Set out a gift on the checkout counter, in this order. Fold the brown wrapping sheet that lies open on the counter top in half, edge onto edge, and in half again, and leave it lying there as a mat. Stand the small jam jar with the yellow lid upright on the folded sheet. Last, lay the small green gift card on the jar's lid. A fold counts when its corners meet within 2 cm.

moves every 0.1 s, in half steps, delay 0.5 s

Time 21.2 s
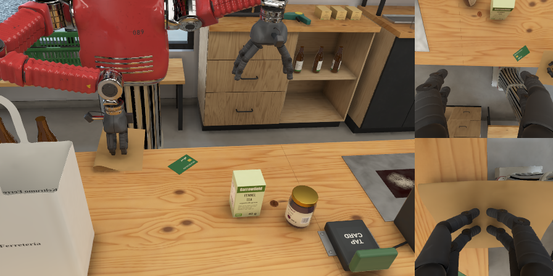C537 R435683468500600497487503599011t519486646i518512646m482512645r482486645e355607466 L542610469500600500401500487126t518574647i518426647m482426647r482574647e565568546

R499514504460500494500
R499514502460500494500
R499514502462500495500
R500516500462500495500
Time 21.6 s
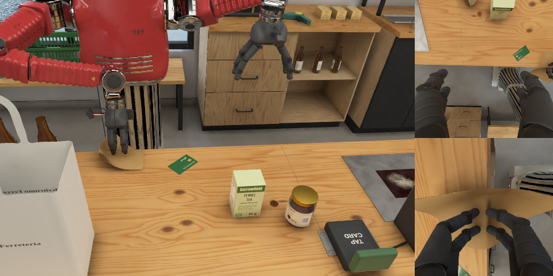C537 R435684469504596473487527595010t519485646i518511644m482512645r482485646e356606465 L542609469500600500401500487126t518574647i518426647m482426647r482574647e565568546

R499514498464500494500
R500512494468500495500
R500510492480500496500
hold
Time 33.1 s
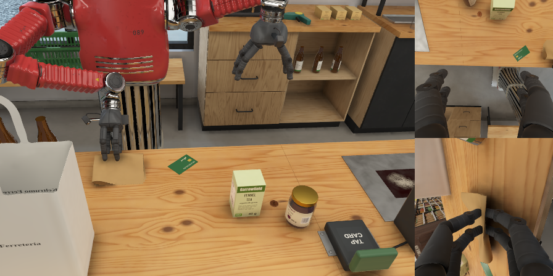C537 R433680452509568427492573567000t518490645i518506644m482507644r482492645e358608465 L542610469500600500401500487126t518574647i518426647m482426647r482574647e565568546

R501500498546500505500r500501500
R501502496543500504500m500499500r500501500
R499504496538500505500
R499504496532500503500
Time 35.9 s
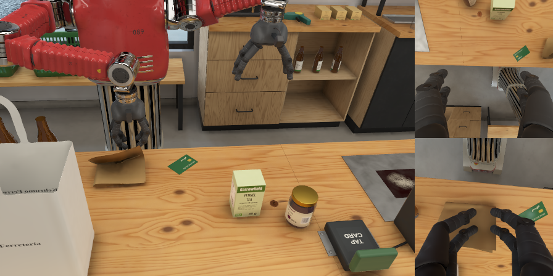C537 R449665454500600500598500521024t518480647i518520646m482520646r482480647e368595465 L542610469500600500401500487126t518574647i518426647m482426647r482574647e565568546

R500530500
R500516500498500499500
hold
Ri500501501
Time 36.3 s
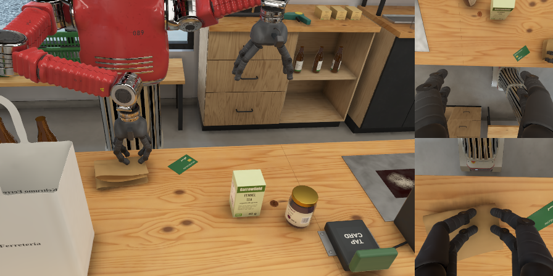C537 R450679451500600501599500517024t518480647i518520646m482520646r482480647e372603465 L542610469500600500401500487126t518574647i518426647m482426647r482574647e565568546

Rm500501501
R499502502t500501500
R496480505500496500500
R493454508500492500500
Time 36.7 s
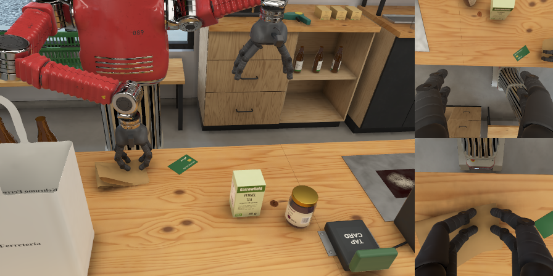C537 R451683451500600500599500517024t518480647i518520646m482520646r482480646e372605465 L542609469500600500401500487126t518574647i518426647m482426647r482574647e565568546

R485434510500490500500
R469432507500488500500t500499500e465460500
R441448495500488500500e441466501
R419466485500488500500e422480504
R416486482502488501500e423494507
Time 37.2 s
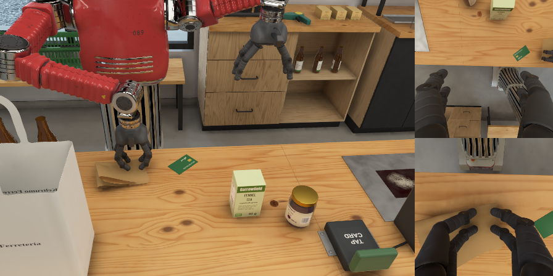C537 R450680451500600500598500519024t518481647i518520647m482520647r482480647e371603465 L542610469500600500401500487126t518574647i518426647m482426647r482574647e565568546

R428498481502488501500e437496509 L499496502
R457526483
R481550486
R496560491
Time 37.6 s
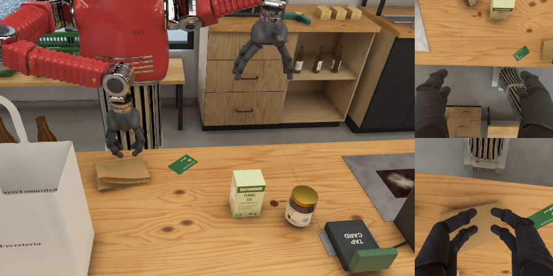C537 R441669451500600499596500527024t518480647i518520647m482520647r482480647e359597465 L542610469500600500401500487126t518574647i518426647m482426647r482574647e565568546

R502550492
R503540497498500499500
R502530501
R500516500
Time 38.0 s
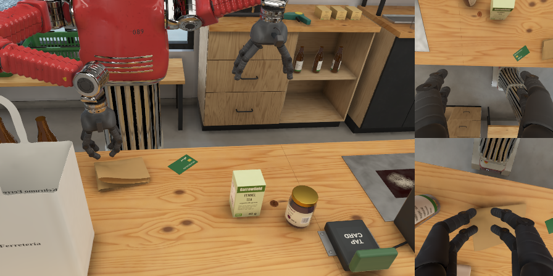C537 R429671447500600500594500533025t518480647i518520647m482520647r482480647e350599466 L542609469500600500401500487126t518574647i518426647m482426647r482574647e565568546

hold
hold
hold
R499488504i500500499m500499500 L509510478494498498500t500498500i500502500m500502500r500498500
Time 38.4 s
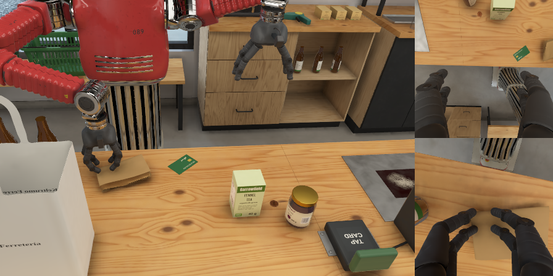C537 R429682446500600500594500533025t518480647i518520647m482521647r482480647e352605466 L542610469500600500401500487126t518574647i518426647m482426647r482574647e565568546

R498470508 L520524454488494497500t500495500i500505500m500505500r500495500
R495450515 L530534432482490497500t500492500i500508500m500508500r500492500
R488438528m500500499e482460503 L533540424478490496500t500490500i500510500m500510500r500490500
R477434543i500500501m500501500 L534542418474488495500t500490500i500510500m500510500r500489500e500530471
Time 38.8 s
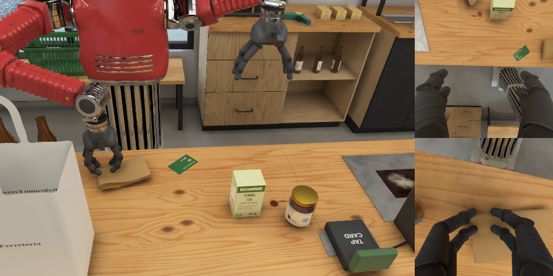C537 R429683446500600499594500533024t518480647i518520647m482520647r482480646e352605466 L542609469500600500401500487126t518574647i518426647m482426647r482574647e565568546

R469438557m500501500 L537544417475488493500t500492500i500511500m500511500r500489500e499528468
R461438568 L537542415475488493500t500494500i500504500m500504500r500496500e494518469
R458442573 L535544416474490495500t500495500i500504500m500504500r500496500e492516464
R454442572 L535544416476490495500t500499500i500505500m500505500r500495500e490518464
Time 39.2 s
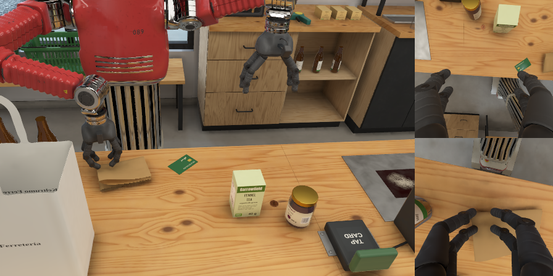C537 R428674449500600500594500533024t518480647i518520646m482519647r482480647e349599466 L548617455503599489402501482115t518565647i518435647m482435647r482565647e564570541

R452442571 L537546415476490495500t500490502i500525500m500525500r500475500e487520459
R444442563 L537550415483492495500t500502500i500501500m500501500r500499500
R437442552 L534550418487494496500t500500499i500496499m500496499r500504499
R426440545 L534554418t500501498i500491499m500491499r500509499
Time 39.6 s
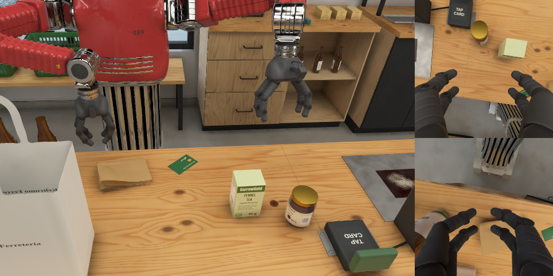C537 R420662462500600499594500533024t518480647i518520647m482520646r482480647e339591470 L555626437508596473404501473097t518556647i518443647m482443647r482557647e563574534

R427444541 L533552424t500499499i500496499m500496499r500504499
R436450533 L530548434r500502500
R448460527 L524538447i500499500m500499500
R470476516 L515522469
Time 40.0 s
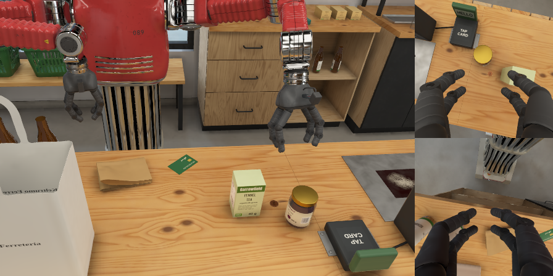C537 R409650475500600499594500533024t518480647i518520647m482520646r482480647e327585476 L563637419513592463405500467087t518554647i518451647m482451647r482549647e558579523

hold
R499496502
hold
hold
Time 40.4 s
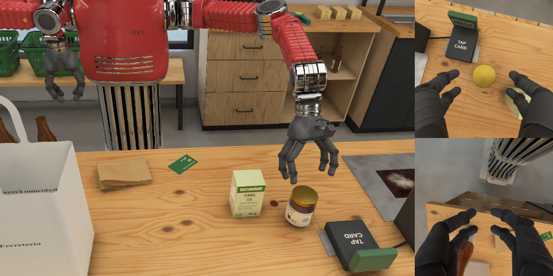C537 R395640482500600499594500533024t518480647i518520647m482520646r482480647e313582485 L570648404513592462406500467089t518553646i518447646m482447646r482553647e549588508

hold
L499494502
L499492502
hold
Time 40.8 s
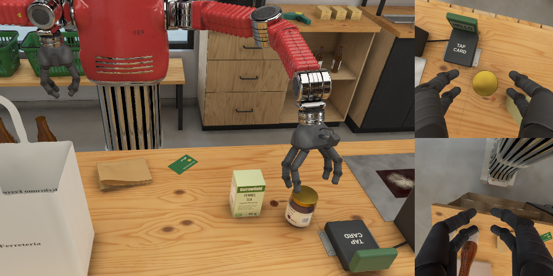C537 R394639482500600500594500533024t518480647i518520647m482520646r482480647e312582486 L570649403513591462406500467090t518553646i518447646m482447646r482553647e548589507

hold
hold
L498522501t500496500i500504500m500504500r500497500
L493546502t500495500i500505500m500505500r500495500e501514498
L495558503t500499500i500501500m500501500r500499500e501518496
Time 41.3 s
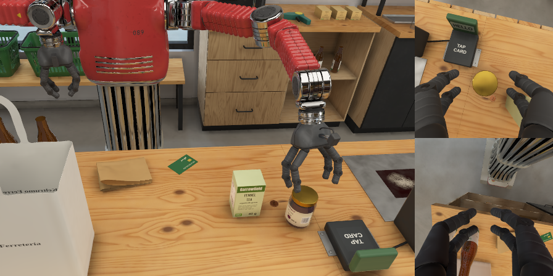C537 R394639482500600500594500533024t518480647i518520647m482520646r482480647e312582486 L570648403513591462406500467090t518553646i518447646m482447646r482553647e548589507

L498556501t500492500i500512500m500512500r500488500
L499554502t500501500i500501500m500501500r500499500
L499554502t500501500i500501500m500501500r500499500
L500546500t500502500i500496500m500496500
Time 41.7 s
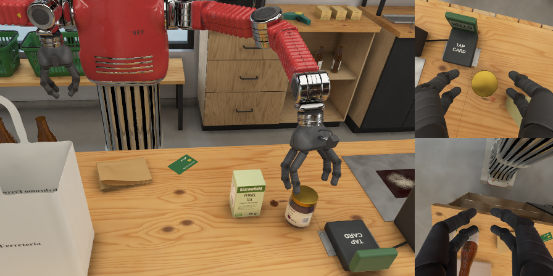C537 R394639483500600500594500533024t518480647i518520647m482520646r482480647e312582486 L570652403513591462406500467086t518551646i518449646m482449646r482552647e548590506

L499536502
L499520504
hold
hold
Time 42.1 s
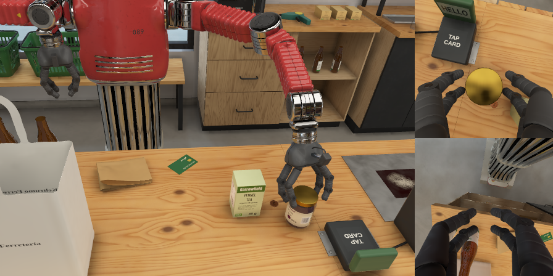C537 R394639482500600500594500533024t518480647i518520647m482520646r482480647e312582486 L569666403513591462406500467078t518548646i518454647m482454647r482547647e548596505

hold
Lt500496500i500504500m500504500r500497500
Lt500492500i500507500m500507500r500493500
Lt500489500i500510500m500510500r500490500
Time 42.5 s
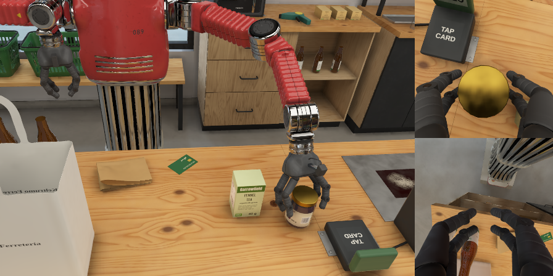C537 R394639482500600500594500533024t518480647i518520647m482520646r482480647e312582486 L569671403513591462406500467080t518548646i518452647m482452647r482547647e548599505

Lt500489500i500511500m500511500r500489500
Lt500498500i500505500m500505500r500496500
Lt500492499i500514498m500515498r500485498
Lt500484496i500524494m500527494r500473494
Lt500478494i500532490m500535490r500465490
L499496502i500529491
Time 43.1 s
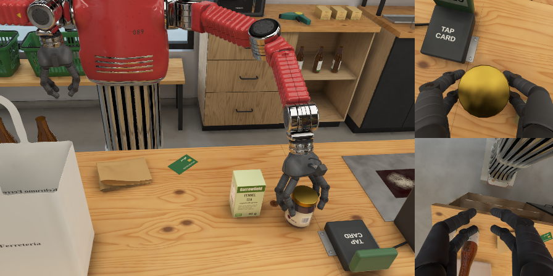C537 R394639482500600500594500533024t518480647i518520647m482520646r482480647e312582486 L569671403513591462406500467060t518537647i518461647m482461647r482539647e548599505

Lt500482496i500527492m500532491r500467491
Lt500484496i500525493m500529492r500470492
Lt500485497i500523494m500528493r500472493
Lt500486497i500522494m500527493r500473493
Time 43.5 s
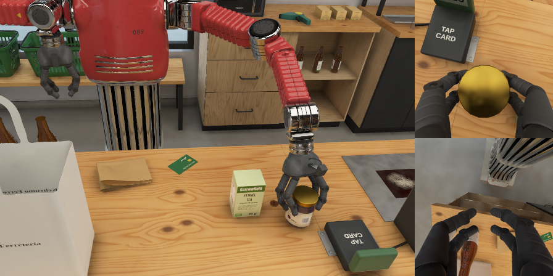C537 R394639482500600500594500533024t518480647i518520647m482520646r482480647e312582486 L569671403513591462406500467050t519533646i518467646m482463646r482537647e548599505

Lt500487497m500526494r500474494
Li500521495
L499486502m500525494
L499466504
L498446514
Re500502500 L492436535e532450539
L484440560
L479450586
L475462599e565480598
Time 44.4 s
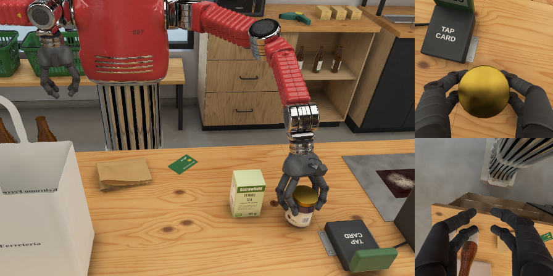C537 R394639482500600500594500533024t518480647i518520647m482520646r482480647e312582486 L569670403513592462406500467050t519533646i518467646m482463646r482537647e548598505

L473468605
L469470599500504500500
L458472588500510500500
L443476575502518501500
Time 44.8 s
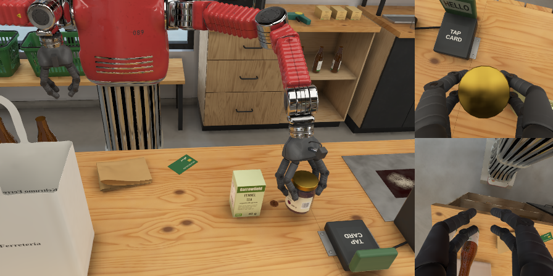C537 R394639482500600500594500533024t518480647i518520647m482520646r482480647e312582486 L567659412514591461406500467050t519533646i518467646m482463646r482537647e558588518

L426480560502526501500
L413484547502534501500e509500528
L408488542502538501500e505494520
L405488539499538502500
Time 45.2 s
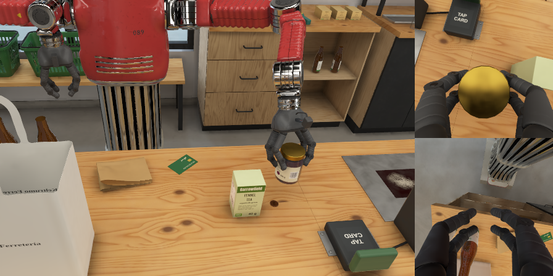C537 R394639482500600500594500533024t518480647i518520647m482520646r482480647e312582486 L561654432513591461405500469050t519533646i518467646m482463646r482537647e568588538

L406488535499536502500
L403490526500532500500
L397492516502526501500
L394496506502518501500e481474453
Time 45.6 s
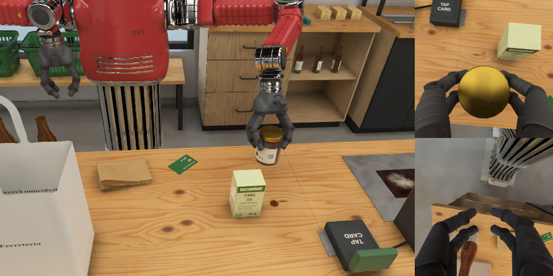C537 R394639482500600500594500533024t518480647i518520647m482520646r482480647e312582486 L545651444505591459401501489050t519533646i518467646m482463646r482537647e571588545

L394496500500514500500e473468442
L394496500500514500500e469474437
L390496499499514502500e461474432
L390496497499514502500
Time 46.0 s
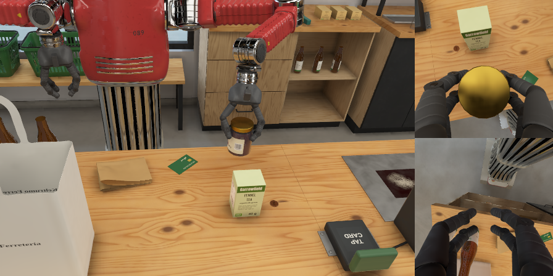C537 R394639483500600500594500533024t518480647i518520647m482520646r482480647e312582486 L524650451495591459401501513050t519533646i518467646m482463646r482537647e570587543

L390496499500514500500
L390496499500512500500
L390498499499512502500e439480430
L392496498499514502500e436478435
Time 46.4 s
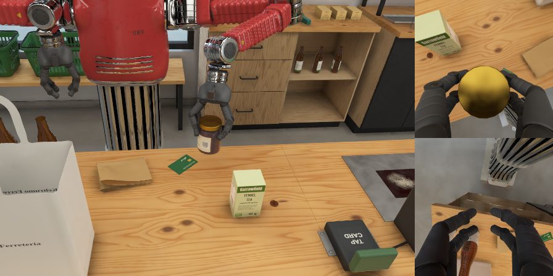C537 R394639482500600500594500533024t518480647i518520647m482520646r482480647e312582486 L502650451491591461403501524050t519533646i518467646m482463646r482537647e563581530

L394496498500514500500
L392496499500514500500
L392498499499512502500e423494442
L404496499499512502500e427494451
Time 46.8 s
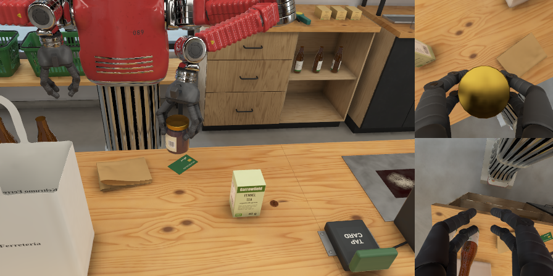C537 R394639482500600500594500533024t518480647i518520647m482520646r482480647e312582486 L478651450487592462406500533050t519533646i518467646m482463646r482537647e551577514

L419494499498510499500e437498461
L446494501498506499500e457498475
L474496503499504502500e480500490
hold
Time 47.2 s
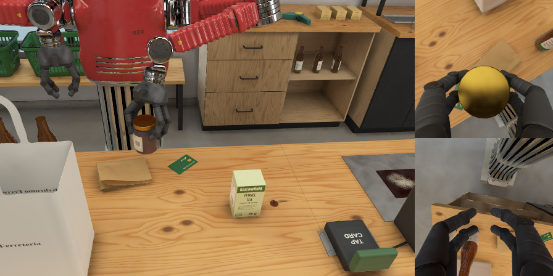C537 R394639482500600500594500533024t518480647i518520647m482520646r482480647e312582486 L455652449483592464409500542050t519533646i518467646m482463646r482537647e535574501

hold
L501492502t499487497i501520495m501525494r501474493
hold
L502496501
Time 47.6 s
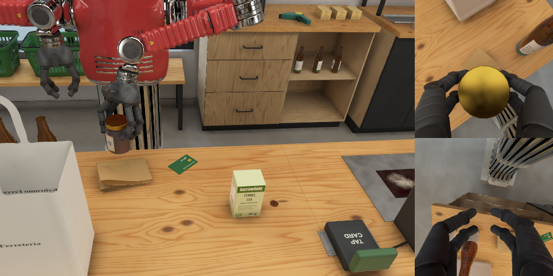C537 R394639482500600500594500533024t518480647i518520647m482520646r482480647e312582486 L440652448481591464412501548050t519533646i518467646m482463646r482537647e525574495

L505510491i501520495m501526494r501474493
L508526481
L509538476i501521495m501526494r501474493
L512542474
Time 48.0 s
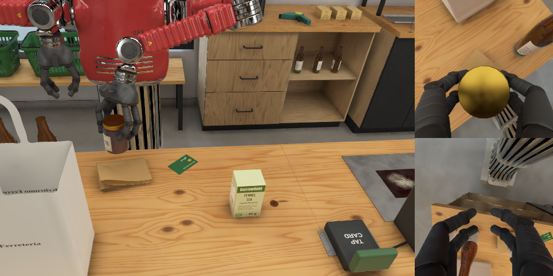C537 R394639482500600500594500533024t518480647i518520647m482520646r482480647e312582486 L439652448480591464412500548050t518533646i518467646m482463646r482537647e526574495

L511544478e496524491
L507538483
L502534492
L501528496
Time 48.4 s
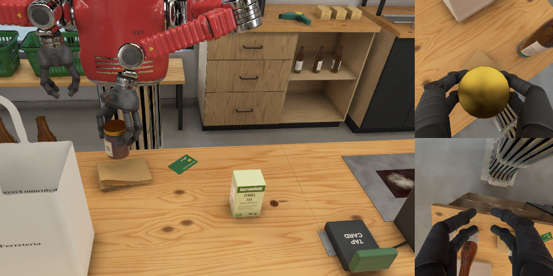C537 R394639482500600500594500533024t518480647i518520647m482520646r482480647e312582486 L441657445480591464412500548050t518533646i518467646m482463646r482537647e526578493

L500520500
L502512501
L501504502
hold
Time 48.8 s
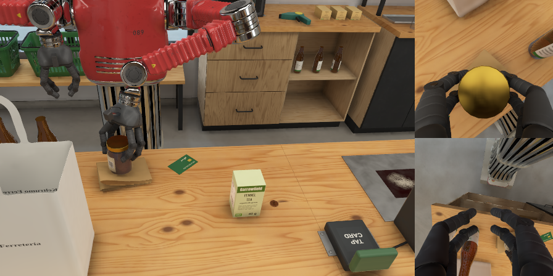C537 R394639482500600500594500533024t518480647i518520647m482520646r482480647e312582486 L442667440480591464412500548050t518533646i518467646m482463646r482537647e525583491

hold
hold
L499496502
hold
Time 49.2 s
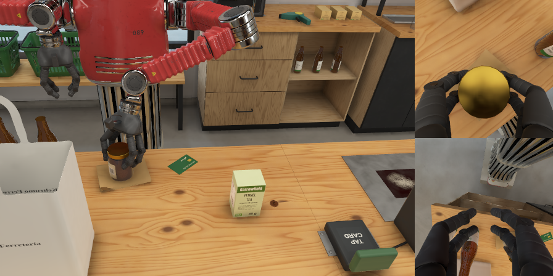C537 R394639482500600500594500533024t518480647i518520647m482520646r482480647e312582486 L443671440480591464412500548050t518533646i518467646m482463646r482537647e525586491

L501496502
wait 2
L499500502i501520495m501524495r501476495
Lt500495501i501512499m501518498r501482498
Lt500509504i501493504m501498503r501501503
Lt500526503i500471503m500478503r500521503
Lt500536500i500463500m500469501r500530501
Li500471497m500468497r500532497
Lt500514497i500483496r500519496
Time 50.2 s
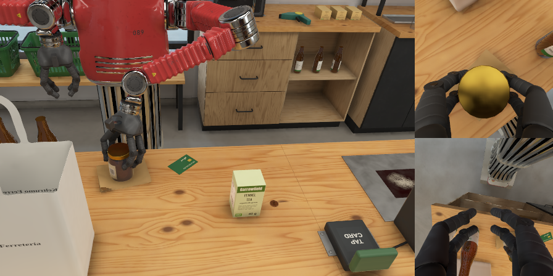C537 R394639482500600500594500533024t518480647i518520647m482520646r482480647e312582486 L443671440480591464412500548051t518534646i518467646m482463647r482538647e525586491

L499496502t500507498
hold
Lt500503499
Li500499500
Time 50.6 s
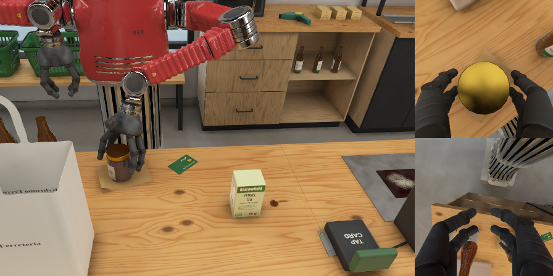C537 R394639482500600500594500533024t518480647i518520647m482520646r482480647e312582486 L443671440480591464412500548118t518568649i518434649m482435649r482565649e525586491

Lt500499500
L501494502t500498500i500502500m500501500r500498500
L504472509t500494500i500506500m500505500r500495500
L508444515t500492500i500509500m500508500r500492500e516462517
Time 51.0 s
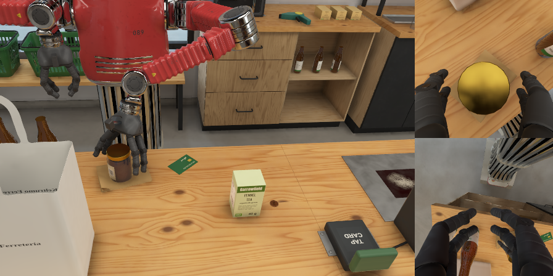C537 R394639482500600500594500533024t518480647i518520647m482520646r482480647e312582486 L443671440480591464412500548126t518575647i518427646m482426647r482574646e525586491

L519424522503502497500t500490500i500510500m500510500r500490500
L532418526508504494500t500490500i500510500m500510500r500489500
L553440526516510488500t500492500i500511500m500511500r500489500
L577466523524516482500t500494500i500511500m500511500r500489500
L594490521531520478500t500495500i500511500m500511500r500489500
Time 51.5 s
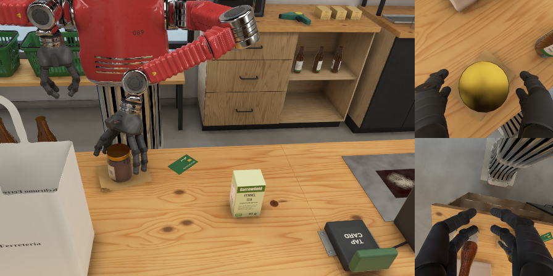C537 R394639482500600500594500533024t518480647i518520647m482520646r482480647e312582486 L443668441480591464412500548124t518570647i518431647m482430647r482570647e526583492

L600504521534520477500t500494500i500511499m500511500r500489500e525504516
L598524521531518480500t500493500i500511495m500511496r500489495e523510513
L590540520523514484500t500492500i500511491m500511491r500489491e524518511
L579564521514508489500t500491499i500505495m500505496r500495495e530530513
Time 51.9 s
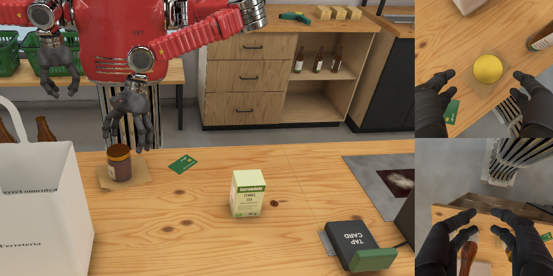C537 R394639483500600500594500533024t518480647i518520647m482520646r482480647e312582486 L452654446484595472415501553099t518558647i518444647m482443647r482557647e533576499

L565576521506504495500t500491495i500503495m500504494r500497495
L555576520t500491492
L541560516t500495498i500505497m500506496r500495497
L524534511t500492503i500514496m500514496r500486496
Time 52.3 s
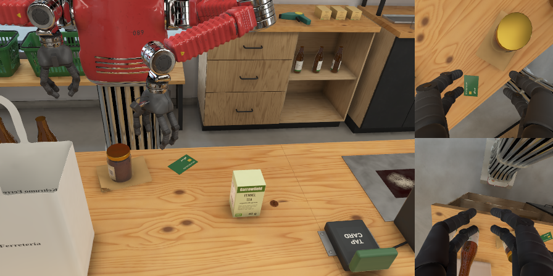C537 R394639482500600500594500533024t518480647i518520647m482520646r482480647e312582486 L473657451496600496423500564077t518551647i518458644m482457645r482542644e539578502

Lt500500498i500499500m500499500r500501500
Lt500497497i500501500m500501500r500499500
Lt500502494i500492501m500492501r500508501
L500498500i500496501
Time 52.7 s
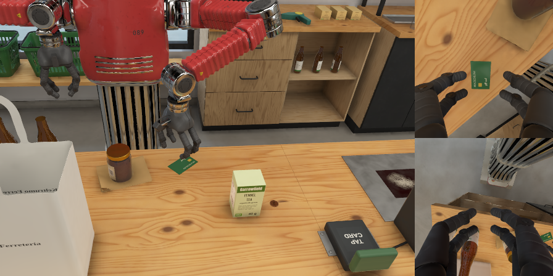C537 R394639482500600500594500533024t518480647i518520647m482520646r482480647e312582486 L486673455499600500425499566060t518539641i518463638m482463638r482537638e546586505

Li500496501
L498504501
L498520501
L498534501
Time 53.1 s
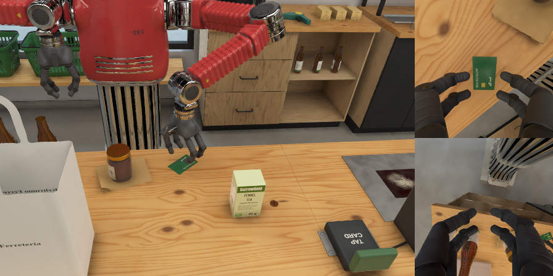C537 R394639482500600500594500533024t518480647i518520647m482520646r482480647e312582486 L488676456500600500425500566052t518536640i518467636m482468637r482533637e547587506

L498538501
L498534501e491514489
L499528502
L499518502
